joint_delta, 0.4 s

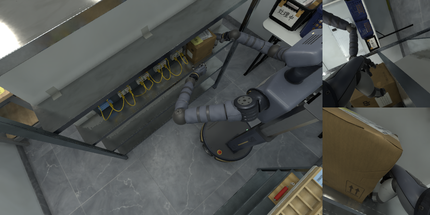R joints 38 29 -40 92 29 -57 40, 649 -138 933, 16 27 -95, 98 4 17, 32, tips 17 16 124, 17 81 126, 6 43 74, -10 41 66, -21 39 60. L joints 56 52 -88 103 -16 13 -2, 538 69 948, 82 -46 -34, 49 87 0, 47, tips 15 -4 124, 15 -89 126, 7 -44 74, -10 -40 67, -21 -39 60. Torso joints 758. Base. Camera 44 673 2026, 34 -15 -93, -58 -81 -8

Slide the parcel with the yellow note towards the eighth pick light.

R501499499498501501498501t498499500i498498500m500501500r500499500l500500500 L508443501421501524503499t500499500i500500500m499500500l500500499 B500500500
